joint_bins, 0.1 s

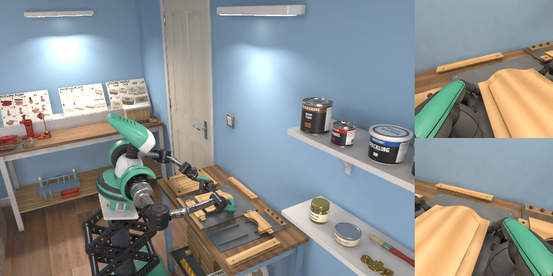R joints 97 92 -89 110 110 -40 13, 521 -327 29, -3 50 -87, 100 7 0, 64, tips 18 -8 123, 15 97 126, 6 43 75, -10 40 66, -21 39 60. L joints 85 17 -79 109 33 -76 104, 511 -146 30, 4 -50 -87, -100 -8 0, 64, tips 16 8 123, 16 -98 126, 6 -44 74, -10 -40 66, -22 -39 59. Torso joints 135. Base. Camera -150 -1688 1089, 36 85 -38, 92 -40 -2

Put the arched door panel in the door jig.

127 128 128 128 128 129 128 168 128 128 128 128 128 128 128 128 128 128 128 128 128 128 128 128 128 128 128 127 128 128 169 128 128 128 128 129 128 128 128 128 128 128 128 128 128 128 128 128 128 128
